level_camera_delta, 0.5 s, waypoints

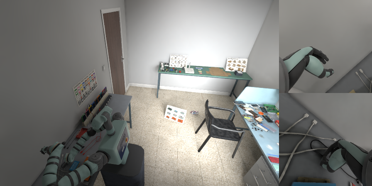R -740 1366 769, 0 100 -1, -80 1 60, 0, tips 15 33 91, 16 44 91, 5 37 58. L -746 1002 647, -33 94 8, 92 34 -21, 28, tips 13 -19 104, 18 -59 105, 4 -60 105. Base. Camera 2147, -1 55 83, 100 1 0

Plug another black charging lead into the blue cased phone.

R532478546500499500500t501504498i501497499m500501496 L501500501500500500501t500501500i500499500m500499500 B500500500
